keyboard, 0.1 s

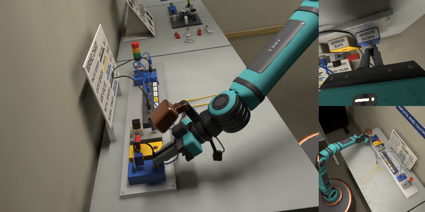R -79 557 684, -86 50 -5, 4 -3 -100, 12. Camera 627, -7 50 86, 99 14 0

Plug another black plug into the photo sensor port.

> f2 x12
